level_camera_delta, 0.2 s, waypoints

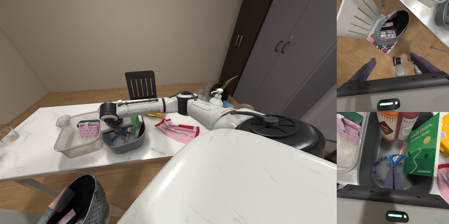R -258 501 421, -15 91 38, 92 -1 38, 2. L -383 269 -14, 0 100 0, 59 0 81, 128. Camera 1311, 0 63 78, 100 0 0

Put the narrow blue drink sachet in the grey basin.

R497526503500499501540 L500500500
